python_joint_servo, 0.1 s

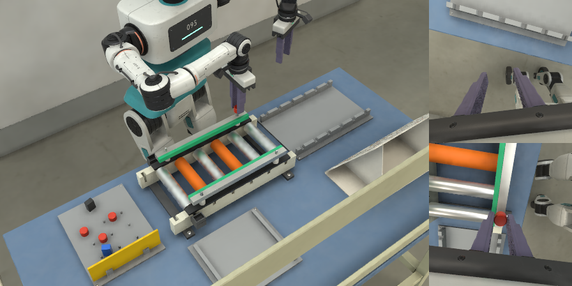R joints 99 20 -87 106 -81 93 10, 385 -33 154, 0 0 -100, -97 23 0, 25. L joints 119 73 -106 130 -77 94 -115, 331 296 159, 0 0 -100, 16 -99 0, 52. Torso joints 381. Base. Camera 1141 -926 1248, -47 48 -74, 73 68 -2
right.servo_j([1.721, 0.355, -1.523, 1.850, -1.412, 1.627, 0.167])
right.gripper.move(0.025)
left.servo_j([2.070, 1.279, -1.852, 2.268, -1.336, 1.634, -2.003])
left.gripper.move(0.052)
torso.move(0.381)
base.move(0.000, 0.000, 0.000)

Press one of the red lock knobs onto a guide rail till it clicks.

right.servo_j([1.713, 0.357, -1.529, 1.857, -1.421, 1.620, 0.170])
right.gripper.move(0.016)
left.gripper.move(0.051)
